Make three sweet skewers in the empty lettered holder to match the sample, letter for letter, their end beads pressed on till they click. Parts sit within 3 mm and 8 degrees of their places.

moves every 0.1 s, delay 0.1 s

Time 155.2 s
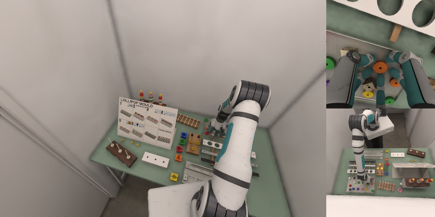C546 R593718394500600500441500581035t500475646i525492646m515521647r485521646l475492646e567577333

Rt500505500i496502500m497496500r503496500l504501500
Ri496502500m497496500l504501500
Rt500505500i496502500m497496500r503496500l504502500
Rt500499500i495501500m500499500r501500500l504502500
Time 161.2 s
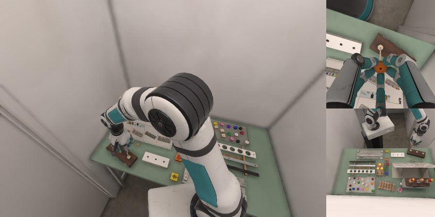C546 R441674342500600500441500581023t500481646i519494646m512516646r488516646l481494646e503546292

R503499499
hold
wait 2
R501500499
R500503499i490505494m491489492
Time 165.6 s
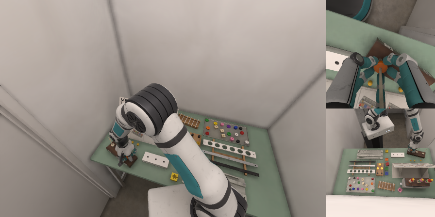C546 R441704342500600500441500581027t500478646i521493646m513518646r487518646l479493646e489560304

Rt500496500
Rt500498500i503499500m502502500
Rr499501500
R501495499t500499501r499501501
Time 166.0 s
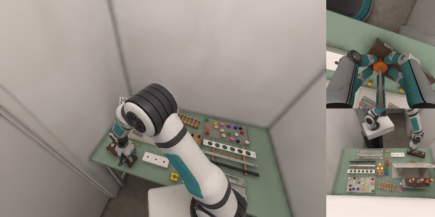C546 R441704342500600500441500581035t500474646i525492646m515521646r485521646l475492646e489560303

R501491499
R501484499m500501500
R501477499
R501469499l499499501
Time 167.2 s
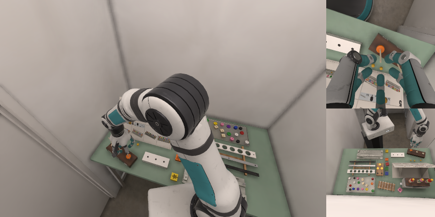C546 R441677342500600500441500581037t500473647i525492646m516522646r484522647l474491647e501547293

hold
R506499499
R512499499
R521499499
R528499499
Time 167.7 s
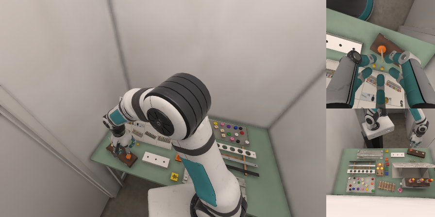C546 R444677342500600500441500581037t500473647i525492646m516522646r484522647l474491647e504546293

R538498499
R546498499
R552499499
R555499500
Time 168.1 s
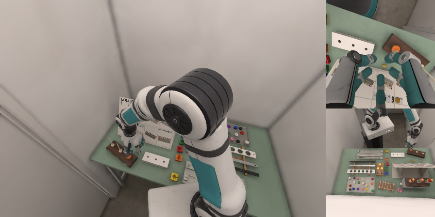C546 R460677341499600500441499581037t500473647i525492646m516522646r484522647l474491647e513541289

R556499501
R556499501
R556500503
R557501505
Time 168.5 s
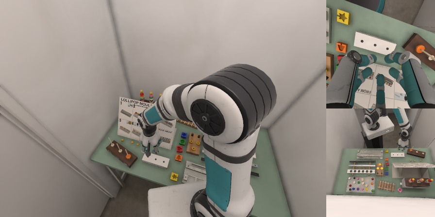C546 R484677342499600500441499581037t500473647i525492646m516522646r484522647l474491647e524538285

R557503508
R556504511
R555504513
R554504514
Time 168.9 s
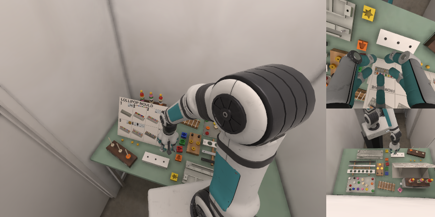C546 R507678346499600500441499581037t500473647i525492646m516522646r484522647l474491647e530537285

R554505516
R553506519
R552507521
R552507521
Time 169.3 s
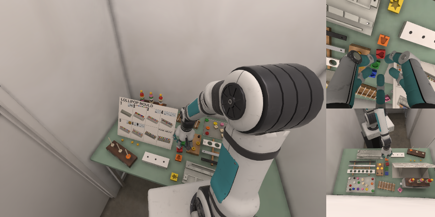C546 R530681353499600500441499581037t500473647i525492646m516522646r484522647l474491647e536538291

R553507520
R554507519
R554507519
R553507519
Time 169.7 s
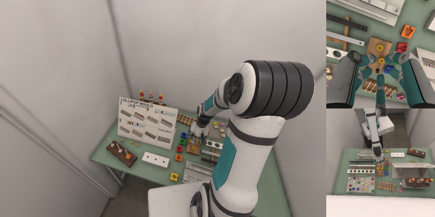C546 R552684361499600500441499581037t500473647i525492646m516522646r484522647l474491647e543542300

R553507518
R554508517
R554508516
R553509516
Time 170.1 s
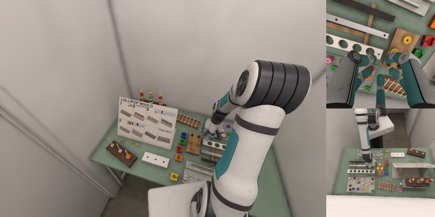C546 R575687368499600500441499581037t500473647i525492646m516522646r484522647l474491647e554548308

R553508516
R553508516
R553507516
R553507516
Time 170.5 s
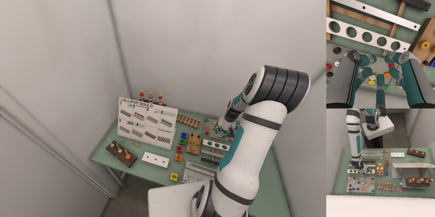C546 R597691375499600500441499581037t500473647i525492646m516522646r484522647l474491647e565556314

R552507516
R551507515
R547508514
R542511513
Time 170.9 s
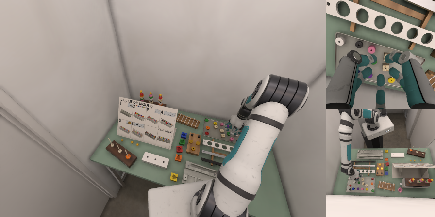C546 R619695382499600500441499581037t500473647i525492646m516522646r484522647l474491647e576567320

R533518510
R524524507
R512527505
R505527503
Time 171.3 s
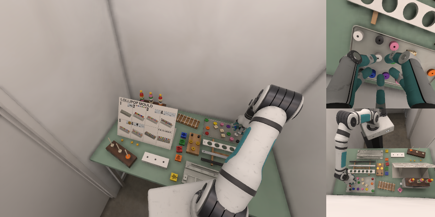C546 R633704386499600500441500581037t500473647i525492646m516522646r484521647l474491647e584579324

R501524501
R500520500
R499516499
R499513499
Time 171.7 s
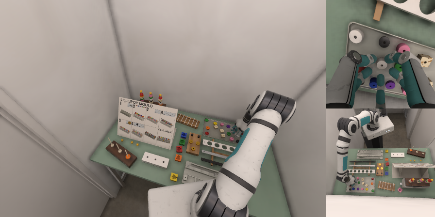C546 R633714387499600500441500581037t500473647i525492646m516522646r484521647l474491647e586585327

R499508499
R499505499
hold
hold
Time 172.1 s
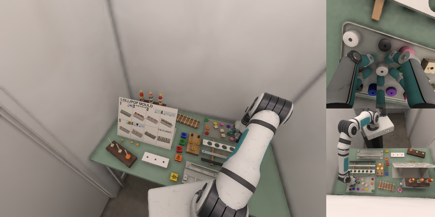C546 R633718387500600500441500581037t500473647i525492646m516522646r484521647l474491647e586587327

hold
hold
R499499499l500501500
R498499499
R497499499
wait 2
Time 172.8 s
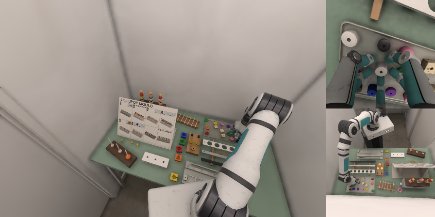C546 R633718387500600500441500581037t500473647i525492646m516522646r484521647l474492647e586586328

hold
Rt500504500i498501501m499498501r502497500l504501500
Rt500505500i496501501m498497501r503496500l505502500
Rt500505500m498496500r503495500l505502500
Rt500505500i494502500m497495500r504495500l506502500
Rt500505500i494502500m496495500r504495500l506501500
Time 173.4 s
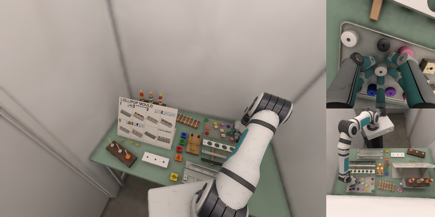C546 R633718387500600500441500581027t500479647i522493647m514518647r487517647l479494647e586586328

Rt500505500i494502500m497496500r504495500l506501500
Rm496495499r501499499l506502499
Rt500503498i495502497m497496497r503495497l505502497
Rt500507496i489504494m494491494r507490494l510503494
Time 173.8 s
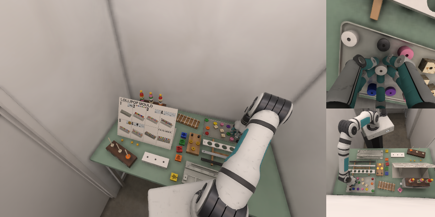C546 R633717387500600500441500581022t500481648i519494648m512516648r489516647l483495648e586586328

R499499499t500511493i484505490m491487490r510486490l515505490
R499495499t500511494m491487491r511486491l516505491
R499489499i484505491r510487491l515505491
R499483498
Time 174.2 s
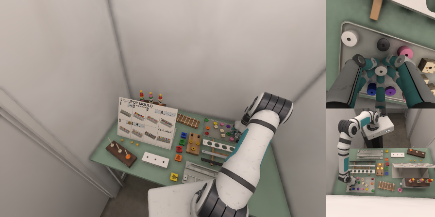C546 R633716387500600500441500581020t500482646i518494647m511515646r489514647l484495646e585585327

R498478497
R497472495
R491468493
R482466490
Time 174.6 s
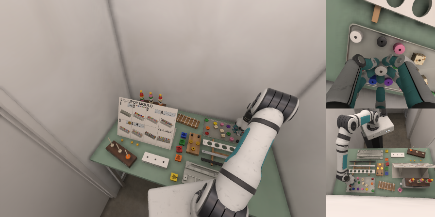C546 R631705386500600501441499581020t500482646i518494647m511515646r489514647l484495646e583577323

R470470487
R459478485
R451484485
R447487485
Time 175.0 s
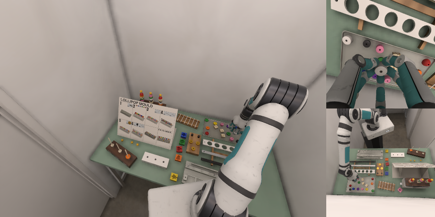C546 R615695380500600501441500581020t500482646i518494647m511515646r489514647l484495646e573563318

R447487484
R447488484
R447489484
R448489485
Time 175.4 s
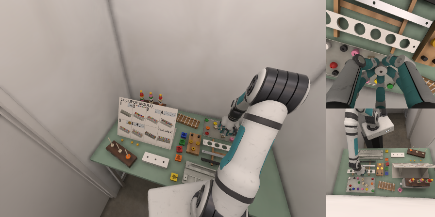C546 R592690374500600501441500581020t500482646i518494647m511515646r489514647l484495646e561552312

R448489485
R448488485
R448488485
R448488485i485507491
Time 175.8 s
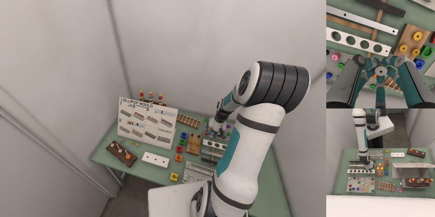C546 R570685368501600501441500581020t500482646i518494647m511515646r489514647l484495646e549545305

R448489484
R448489483
R449489481
R450489481
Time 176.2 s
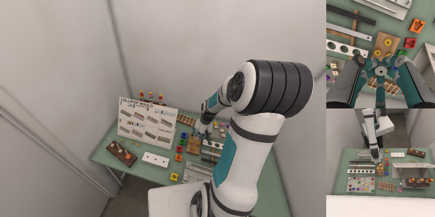C546 R548681361501600501441500581020t500482646i518494647m511515646r489514647l484495646e540540296

R450489481
R450490480m492487493r510487491
R450490479
R449490479
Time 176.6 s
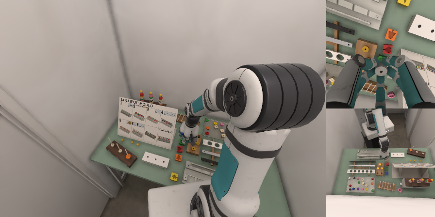C546 R526677353501600501441500581020t500482646i518494647m511515647r489514647l484495646e534537286

R449491481
R449492483
R449493486
R447493489
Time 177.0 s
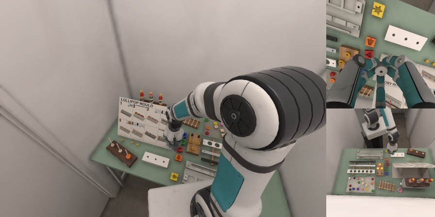C546 R504673346501600501441500581020t500482646i518494647m511515647r490514647l484495646e530536281

R446494490
R446496492
R446497494m492486492l514506492
R446497496
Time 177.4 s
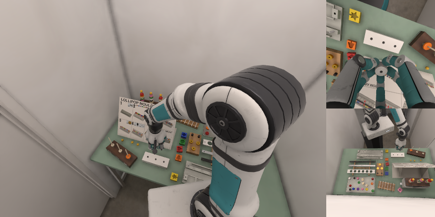C546 R480672342501600501441500581020t500482646i518494647m511515647r490514647l484495646e523537284

R445498497
R445499498
R448500499
R454500499
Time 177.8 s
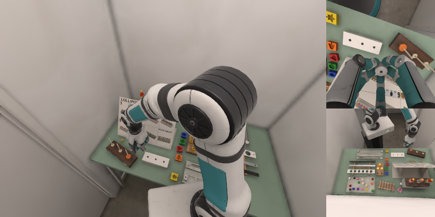C546 R457672341501600501441500581020t500482646i518494647m511515647r490514647l484495646e512541288

R461499499
R469498499
R477499499
R485499499
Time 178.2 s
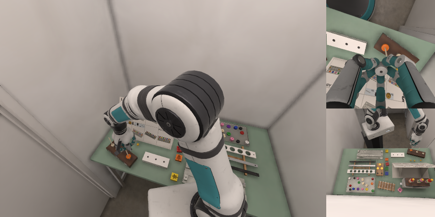C546 R443672341501600500441500581020t500482646i518494647m511515647r490514647l484495646e505545291

R492498500
R498499500
hold
R501499499
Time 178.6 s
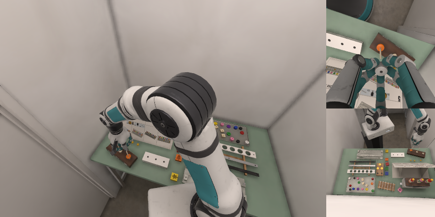C546 R440671341500600500441500581020t500482646i518494647m511515647r490514647l484495646e503545291

hold
hold
hold
R503499499
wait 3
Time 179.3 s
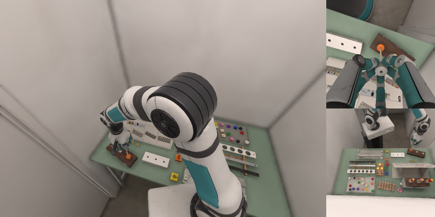C546 R441671341500600500441500581020t500482646i518494647m511515647r490514647l484495646e504545291

R501501500
R502504501m491487491r511487491l514505492
R502509502
R502513503
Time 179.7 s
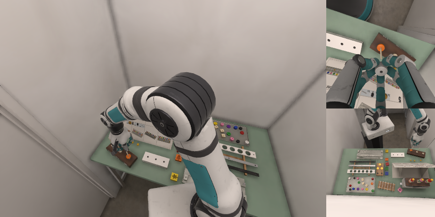C546 R441674342500600500441500581020t500482646i518494647m511515647r490514647l484495646e503546292

R501514502
R501513500
R501511499
R501509499
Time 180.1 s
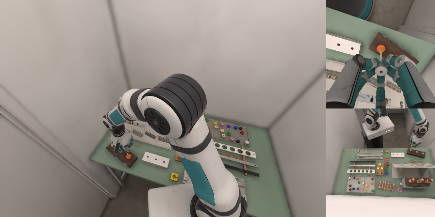C546 R441680343500600500441500581020t500482646i518494647m511515646r490514647l484495646e500548295

R501507499
R501505499
R501504499
R501502499
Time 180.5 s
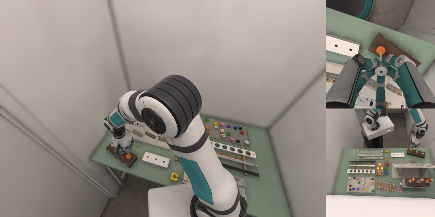C546 R441683343500600500441500581020t500482646i518494647m511515646r490514647l484495646e499549296

hold
hold
R501501499
R501505499
R501510499
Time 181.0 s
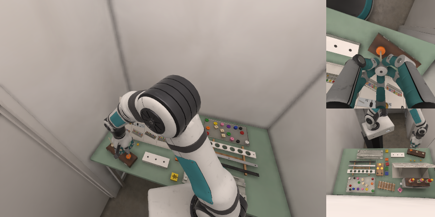C546 R441684343500600500441500581020t500482646i518494647m511515646r490514647l484495646e498550296

R502514499
R502517498
R502520498
R501520499
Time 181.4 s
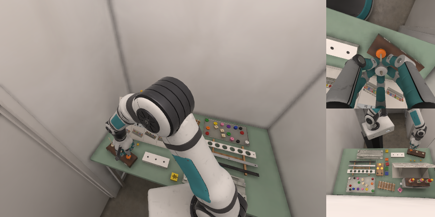C546 R441692342500600500441500581020t500482646i518494647m511515646r490514647l484495646e495553299

R501518500
R501515499
R502513499
R502510499
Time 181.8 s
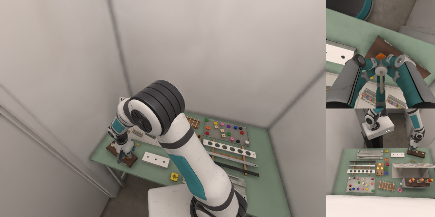C546 R441698342500600500441500581020t500482646i518494647m511515646r490514647l484495646e491557302

R501508499
R501505499
R501502500
R501500500i485508490r510487491
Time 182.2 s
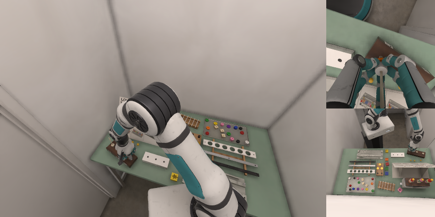C546 R441702342500600500441500581020t500482646i518494647m511515646r490514647l484495646e490558303

hold
hold
Rt500508496i488506493m493489493r508489493l511504494
Rt500503499i495502498m497496498r503496498l504502498
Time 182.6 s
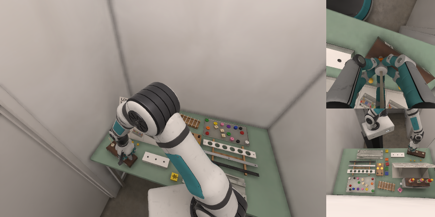C546 R441702342500600500441500581020t500482646i518494646m511515646r490514647l484495646e490558303

Rt500499500i500500501m500501500r500501500l499500500
Ri501500500
Rm500501500r500501500l499500500
Rt500499499i501500499m500500499r500500499
Rt500497499i502500499m501502499r498502499l498499499
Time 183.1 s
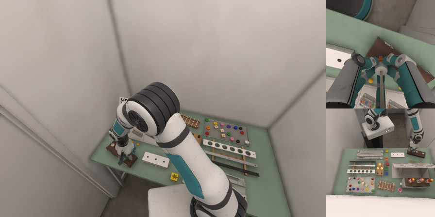C546 R441702342500600500441500581023t500481646i520493647m512517647r489516647l482494647e490558303

Rt500493499i506498499m504505499r495506499l494498499
Rt500494501i507498500r496505500l494498500
Rt500496501i504499501m502503501
Ri501500501
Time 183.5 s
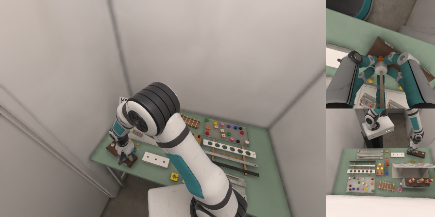C546 R441702342500600500441500581035t500474646i525492646m515521646r485520646l477493646e490558303

R501496499
R501493499
R501487499l499500500
R501480499
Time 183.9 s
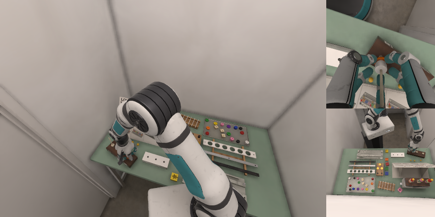C546 R441700342500600500441500581036t500474647i525492647m515521647r485521646l476492646e491557302

R501472499
R501467499
R501463499
R501462499
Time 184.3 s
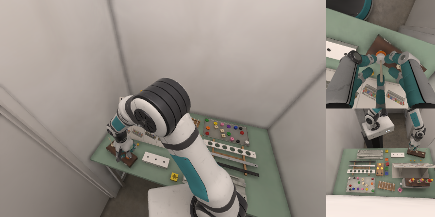C546 R441688342500600501441499581036t500474647i525492647m515521647r485521646l475492646e497551297

R502469499
R501479499
R501490499
hold
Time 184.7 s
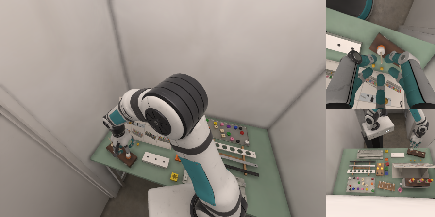C546 R441677342500600501441499581036t500474647i525492647m515521647r485521646l475492646e501547293

hold
R506499499t500501500i498500500m499499500r501499500l501500500
R512499499t500503499i496501498m497496498r502497499l504501499
R520499500t500506498i491503496m494492496r505493497l509503497
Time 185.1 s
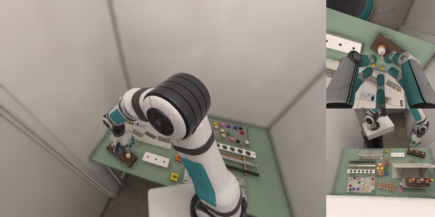C546 R443677342500600500441500581034t500475646i524492647m515520647r485520646l476492646e503546293

R527499500500501500500t500501499i498501499m499498499r501499499l501500499
R537498499t500499501i502500501m501502501r499501501l498499501
R545498498m503504502
R551499498500501500500
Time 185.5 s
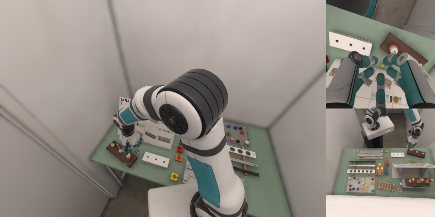C546 R458677342500600500442500581031t500476646i522493646m513519646r486519646l477493646e511543291

R554499499
R556499500
R557499500500501499500
R557500502
